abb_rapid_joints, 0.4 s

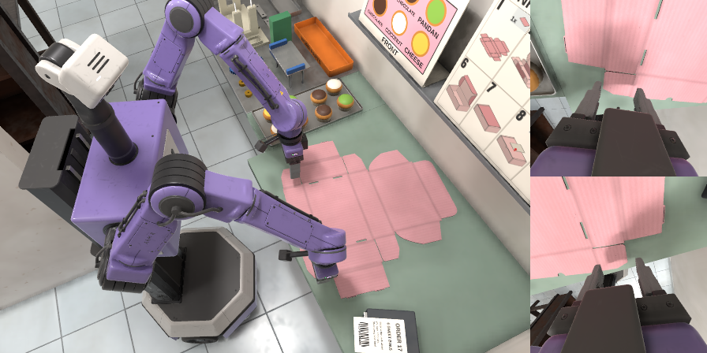R joints 149 -12 -4 105 40 -56 -10, 493 -199 52, -3 10 -99, 19 -98 -10, 60. L joints 153 5 22 116 -2 -44 50, 441 113 55, 2 -10 -99, 19 -98 11, 60. Torso joints 680. Base. Camera 424 -507 1018, -6 52 -85, 100 -2 -8
T_ROB_R: MoveAbsJ [149.0,-12.3,-3.6,104.8,39.5,-56.4,-9.8], vmax, fine, tool0;
T_ROB_R: g_MoveTo 59.7;
T_ROB_L: MoveAbsJ [153.3,4.8,21.6,115.9,-1.8,-44.5,50.0], vmax, fine, tool0;
T_ROB_L: g_MoveTo 60.2;
Set_torso [680.4];
Set_base [0.0,0.0,0.0];

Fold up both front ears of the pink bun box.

T_ROB_R: MoveAbsJ [147.6,-11.3,-2.0,103.0,38.1,-55.7,-8.6], vmax, fine, tool0;
T_ROB_L: MoveAbsJ [152.9,5.5,20.6,117.2,-2.6,-42.5,49.1], vmax, fine, tool0;
